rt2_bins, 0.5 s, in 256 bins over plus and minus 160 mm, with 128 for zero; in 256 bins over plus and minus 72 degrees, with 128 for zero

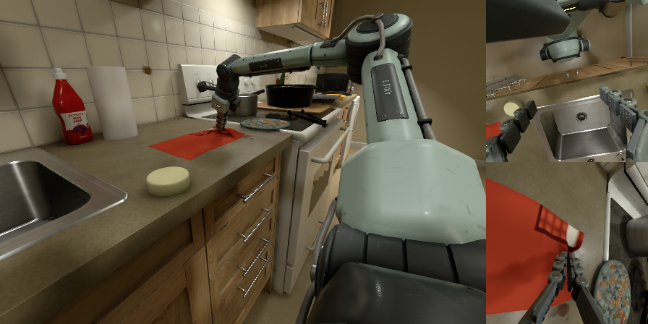R 601 -671 945, 49 -40 -77, -3 -89 45, 2. L 333 -7 1147, 0 0 -100, 0 100 0, 116. Camera 118 -78 1120, 50 -77 -39, -84 -55 0

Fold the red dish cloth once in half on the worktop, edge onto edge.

0 130 163 131 103 129 129 255 128 128 128 128 128 128 0
